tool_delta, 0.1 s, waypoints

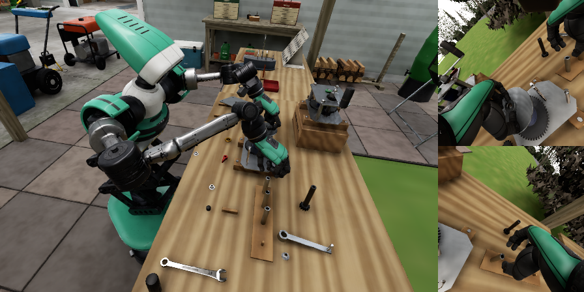R 186 482 495, 0 100 1, 94 0 -35, 32, tips 15 23 124, 23 70 125, 6 70 125, -10 40 66, -22 39 60. L 198 465 703, 0 100 0, -94 0 35, 13, tips 17 -28 106, 18 -66 108, 6 -45 63, -10 -42 56, -22 -41 51. Base. Camera 1447, 3 62 78, 100 -5 0

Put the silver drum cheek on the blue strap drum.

R500500500500500500501t500500500i500500500m500501500r500500500l501500500 L498504502500500498487t500496499i501506498m500500500r500500500l501501501
